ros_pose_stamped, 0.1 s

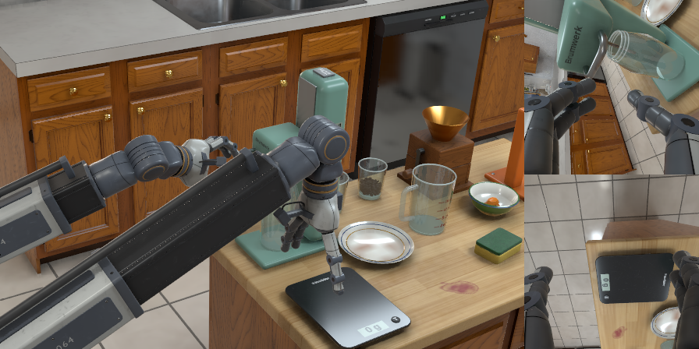R 683 -170 1081, 0 0 -100, 0 100 0, 126, tips 0 -75 146, 12 74 147, -12 74 147. L 694 154 1115, 86 28 -42, -28 -42 -86, 34, tips 0 26 146, 12 -25 146, -12 -25 146. Camera -50 -1140 1930, 47 74 -49, 85 -52 4
right_pose: {position: {x: 0.6830, y: -0.1704, z: 1.0813}, orientation: {x: 0.000, y: -1.000, z: 0.000, w: 0.001}}
right_gripper: {position: 0.1261}
right_thumb: {thumb_x: 0.0000, thumb_y: -0.0749, thumb_z: 0.1456}
right_index: {index_x: 0.0115, index_y: 0.0736, index_z: 0.1467}
right_middle: {middle_x: -0.0115, middle_y: 0.0736, middle_z: 0.1467}
left_pose: {position: {x: 0.6945, y: 0.1544, z: 1.1154}, orientation: {x: -0.752, y: 0.381, z: -0.381, w: 0.379}}
left_gripper: {position: 0.0338}
left_thumb: {thumb_x: 0.0000, thumb_y: 0.0260, thumb_z: 0.1457}
left_index: {index_x: 0.0115, index_y: -0.0249, index_z: 0.1464}
left_middle: {middle_x: -0.0115, middle_y: -0.0249, middle_z: 0.1464}

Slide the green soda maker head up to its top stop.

right_pose: {position: {x: 0.6830, y: -0.1703, z: 1.0813}, orientation: {x: 0.000, y: -1.000, z: 0.000, w: 0.001}}
left_pose: {position: {x: 0.6985, y: 0.1527, z: 1.1185}, orientation: {x: -0.693, y: 0.416, z: -0.416, w: 0.417}}
left_gripper: {position: 0.0345}
left_thumb: {thumb_x: 0.0000, thumb_y: 0.0263, thumb_z: 0.1458}
left_index: {index_x: 0.0115, index_y: -0.0253, index_z: 0.1471}
left_middle: {middle_x: -0.0115, middle_y: -0.0253, middle_z: 0.1471}
